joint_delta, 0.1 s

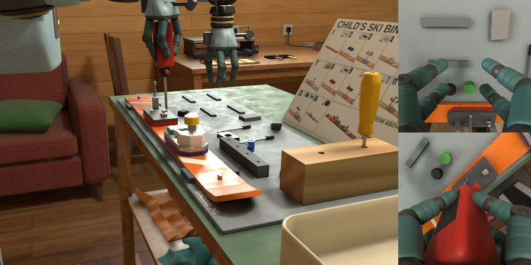R joints 97 -2 -86 89 -85 94 44, 371 82 1011, 3 3 -100, -69 -72 -4, 15, tips 20 -15 128, 19 16 128, -19 17 129, -19 -19 130. L joints 89 29 -92 81 -90 86 -38, 532 99 930, 0 0 -100, 0 -100 0, 39, tips 19 28 131, 19 -28 131, -19 -28 131, -19 28 131. Torso joints 679. Base. Camera 89 -955 1140, 32 90 -30, 94 -34 0

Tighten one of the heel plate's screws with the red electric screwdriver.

R491500490499493492498486t498524488i500464477m500461474r500541473 L500499500496501501497501t500500500i500499500m500500500r500500500 T499 B500500500
